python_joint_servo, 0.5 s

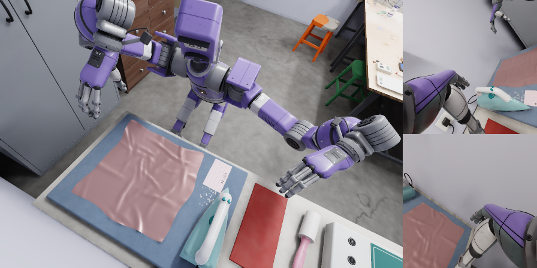R joints 160 27 -69 85 -97 108 -125, 543 -87 1129, 0 0 -100, 100 0 0, 96, tips 15 -12 123, 21 106 124, 4 106 125, -13 107 122. L joints 111 70 -6 78 98 -102 -33, 488 458 1083, 37 -14 -92, -69 62 -38, 96, tips 15 12 123, 21 -106 124, 4 -106 125, -13 -107 122. Torso joints 220. Camera 809 266 1563, -56 -16 -81, -44 89 13
right.servo_j([2.793, 0.476, -1.201, 1.479, -1.694, 1.884, -2.176])
right.gripper.move(0.096)
right.move_thumb(0.015, -0.012, 0.123)
right.move_index(0.021, 0.106, 0.124)
right.move_middle(0.004, 0.106, 0.125)
right.move_ring(-0.013, 0.107, 0.122)
left.servo_j([1.931, 1.228, -0.098, 1.354, 1.713, -1.774, -0.575])
left.gripper.move(0.096)
left.move_thumb(0.015, 0.012, 0.123)
left.move_index(0.021, -0.106, 0.124)
left.move_middle(0.004, -0.106, 0.125)
left.move_ring(-0.013, -0.107, 0.122)
torso.move(0.220)

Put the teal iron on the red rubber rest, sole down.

left.servo_j([2.221, 0.977, -0.528, 1.130, 1.764, -1.842, -1.052])
